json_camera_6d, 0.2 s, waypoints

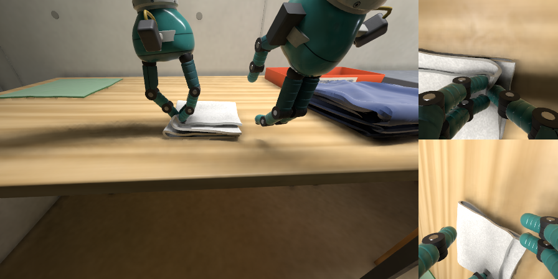R 88 -76 267, -16 32 93, 20 94 -29, 65, tips 0 -42 146, 12 41 146, -12 41 147. L -57 -53 294, 10 85 52, -100 8 5, 0, tips 0 8 146, 12 -8 147, -12 -5 147. Base. Head 0 32. Camera 154, 0 -85 -53
{"right": {"position": [0.088, -0.076, 0.267], "rotation": [0.967, -0.135, 0.217, 0.196, 0.937, -0.290], "gripper": 0.065, "thumb": [0.000, -0.042, 0.146], "index": [0.012, 0.041, 0.146], "middle": [-0.012, 0.041, 0.147]}, "left": {"position": [-0.057, -0.053, 0.294], "rotation": [-0.003, 0.527, -0.850, -0.995, 0.080, 0.053], "gripper": 0.000, "thumb": [0.000, 0.008, 0.146], "index": [0.012, -0.008, 0.147], "middle": [-0.012, -0.005, 0.147]}, "base": [0.000, 0.000, 0.000], "head": [0.001, 0.559]}

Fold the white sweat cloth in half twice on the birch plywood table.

{"right": {"position": [0.086, -0.076, 0.266], "rotation": [0.969, -0.131, 0.210, 0.190, 0.938, -0.292], "gripper": 0.065, "thumb": [0.000, -0.042, 0.146], "index": [0.012, 0.041, 0.146], "middle": [-0.012, 0.041, 0.147]}, "left": {"position": [-0.058, -0.058, 0.291], "rotation": [-0.003, 0.528, -0.849, -0.995, 0.084, 0.055], "gripper": 0.001, "thumb": [0.000, -0.011, 0.137], "index": [0.012, 0.007, 0.140], "middle": [-0.012, 0.009, 0.140]}, "base": [0.001, 0.000, 0.000], "head": [-0.004, 0.559]}
